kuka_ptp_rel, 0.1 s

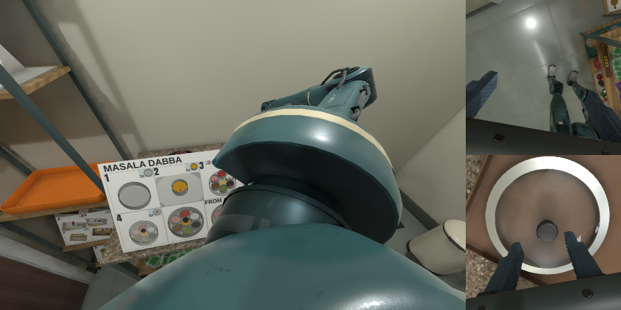R joints 78 108 -113 79 -78 56 -123, 173 -687 923, 1 -1 -100, -100 1 -1, 52. L joints -26 133 34 94 128 -87 26, 439 330 1263, 0 0 -100, 0 -100 0, 110. Torso joints 507. Base. Head -66 43. Camera 63 -76 1440, 30 -67 -68, -91 -41 0

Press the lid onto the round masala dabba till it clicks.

R: PTP_REL {A1 0.05, A2 0.13, A3 -0.30, A4 -0.11, A5 0.18, A6 -0.22, A7 -0.34}
L: PTP_REL {A1 0.05, A2 -0.02, A3 0.00, A4 0.03, A5 0.00, A6 -0.03, A7 0.01}
